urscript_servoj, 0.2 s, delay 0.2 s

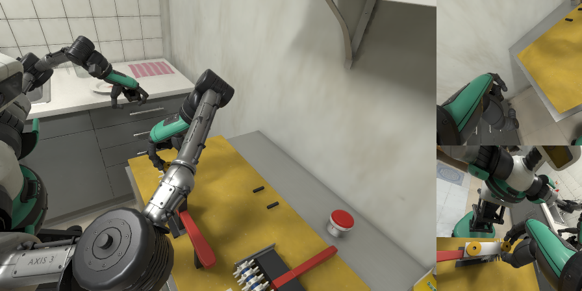R joints 119 37 -87 81 143 -111 -90, 429 -123 221, 0 0 -100, -86 51 0, 22, tips 15 26 125, 24 64 126, 6 63 126, -10 40 66, -21 39 60. L joints 127 74 -83 131 87 -90 57, 417 219 210, 0 0 -100, -100 0 0, 28, tips 16 -17 107, 16 -77 107, 6 -44 74, -10 -40 66, -22 -39 60. Torso joints 213. Base. Camera 299 -564 613, 42 69 -59, 87 -49 6
servoj([2.0719, 0.6430, -1.5105, 1.4220, 2.4873, -1.9320, -1.5626]) # right
rq_move(196) # right
set_thumb([0.015, 0.026, 0.125]) # right
set_index([0.024, 0.064, 0.126]) # right
set_middle([0.006, 0.063, 0.126]) # right
set_ring([-0.010, 0.040, 0.066]) # right
set_little([-0.021, 0.039, 0.060]) # right
servoj([2.2177, 1.2925, -1.4473, 2.2932, 1.5167, -1.5738, 0.9967]) # left
rq_move(181) # left
set_thumb([0.016, -0.017, 0.107]) # left
set_index([0.016, -0.077, 0.107]) # left
set_middle([0.006, -0.044, 0.074]) # left
set_ring([-0.010, -0.040, 0.066]) # left
set_little([-0.022, -0.039, 0.060]) # left
set_torso([0.213])
set_base([0.000, 0.000, 0.0000])

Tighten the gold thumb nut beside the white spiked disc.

servoj([2.0712, 0.6364, -1.5122, 1.4159, 2.4882, -1.9393, -1.5615]) # right
rq_move(243) # right
set_thumb([0.016, 0.042, 0.121]) # right
set_index([0.022, 0.056, 0.124]) # right
set_middle([0.006, 0.057, 0.123]) # right
set_ring([-0.010, 0.040, 0.063]) # right
set_little([-0.021, 0.039, 0.057]) # right
servoj([2.2178, 1.2936, -1.4470, 2.2932, 1.5173, -1.5735, 0.9961]) # left
set_thumb([0.016, -0.018, 0.107]) # left
set_index([0.016, -0.076, 0.108]) # left
set_ring([-0.010, -0.040, 0.065]) # left
set_little([-0.021, -0.039, 0.060]) # left
set_base([0.000, 0.000, 0.0001])
